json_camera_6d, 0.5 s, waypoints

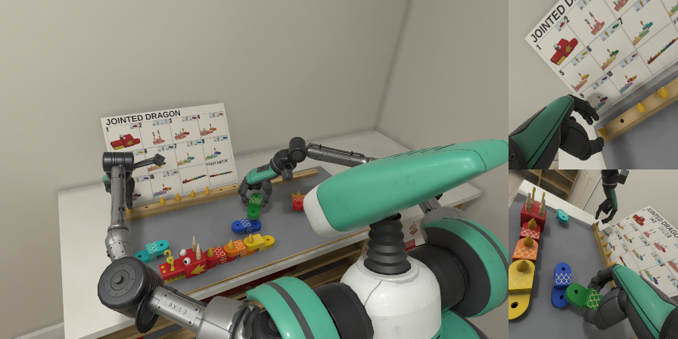R 2 102 1070, -8 85 52, -99 -14 9, 33, tips 15 22 124, 23 71 126, 6 70 125, -10 40 61, -21 40 55. L -379 93 1026, -5 85 52, 46 49 -74, 31, tips 15 -24 124, 24 -69 125, 7 -69 125, -10 -40 66, -21 -39 60. Base. Camera 726, 6 -85 -53
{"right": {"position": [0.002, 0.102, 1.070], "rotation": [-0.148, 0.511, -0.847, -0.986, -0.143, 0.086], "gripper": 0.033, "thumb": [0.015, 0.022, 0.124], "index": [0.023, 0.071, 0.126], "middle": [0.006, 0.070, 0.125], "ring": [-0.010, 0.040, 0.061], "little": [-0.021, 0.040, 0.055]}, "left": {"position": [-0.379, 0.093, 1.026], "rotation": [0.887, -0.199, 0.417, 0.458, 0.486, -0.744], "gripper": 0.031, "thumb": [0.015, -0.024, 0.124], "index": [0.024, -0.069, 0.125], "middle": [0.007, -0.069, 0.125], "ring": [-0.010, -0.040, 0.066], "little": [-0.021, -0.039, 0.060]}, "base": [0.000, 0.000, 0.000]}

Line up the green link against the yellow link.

{"right": {"position": [0.036, 0.129, 1.028], "rotation": [0.575, 0.468, -0.671, -0.815, 0.251, -0.523], "gripper": 0.019, "thumb": [0.016, 0.037, 0.122], "index": [0.023, 0.063, 0.124], "middle": [0.006, 0.063, 0.123], "ring": [-0.010, 0.041, 0.057], "little": [-0.021, 0.040, 0.052]}, "left": {"position": [-0.379, 0.093, 1.026], "rotation": [0.887, -0.199, 0.417, 0.459, 0.486, -0.744], "gripper": 0.031, "thumb": [0.015, -0.023, 0.124], "index": [0.024, -0.070, 0.125], "middle": [0.007, -0.069, 0.125], "ring": [-0.010, -0.040, 0.066], "little": [-0.021, -0.039, 0.059]}, "base": [0.000, 0.000, 0.000]}
